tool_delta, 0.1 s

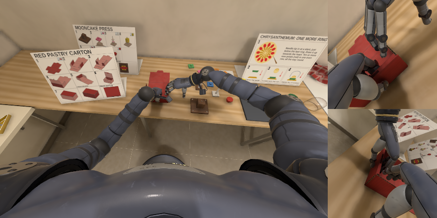R 71 554 420, -21 98 2, -97 -22 9, 96, tips 15 -12 123, 21 106 124, 3 100 127, -12 106 121, -29 104 102. L -36 586 396, 0 100 0, -26 0 -97, 3, tips 16 -47 122, 21 -66 125, 4 -63 125, -13 -61 121, -28 -64 109. Base. Camera 615, 0 87 50, 100 0 0

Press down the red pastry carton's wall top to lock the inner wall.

R495494511500500500500t500500500i500500500m501505499r500500500 L500500501500500500497t500486494i500514495m501508496r500503499l500500500 B500500500
